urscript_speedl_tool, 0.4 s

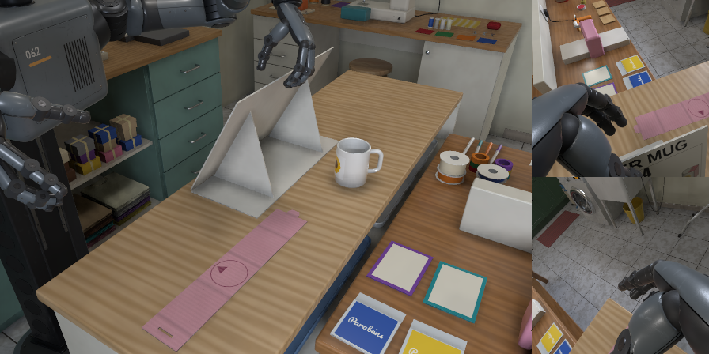R -251 282 496, 80 56 20, -6 42 -90, 96, tips 17 -13 122, 29 106 124, 6 107 125, -18 107 121. L 21 325 903, -47 86 -18, -80 -32 51, 54, tips 17 -11 124, 27 -82 125, 6 -82 124, -16 -82 121. Camera 616, 0 54 84, 100 0 0

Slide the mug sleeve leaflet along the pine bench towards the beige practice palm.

speedl(in_tool([0.000, 0.000, 0.000, 0.00, 0.00, 0.00]), a=5) # right
rq_move(0) # right
set_thumb([0.000, 0.000, 0.000]) # right
set_index([0.000, 0.000, 0.000]) # right
set_middle([0.000, 0.000, 0.000]) # right
set_ring([0.000, 0.000, 0.000]) # right
speedl(in_tool([-0.021, 0.009, 0.055, 0.00, 0.00, 0.00]), a=5) # left
rq_move(139) # left
set_thumb([0.000, -0.011, 0.000]) # left
set_index([0.000, 0.004, 0.000]) # left
set_middle([0.000, 0.005, 0.000]) # left
set_ring([0.001, 0.016, 0.000]) # left
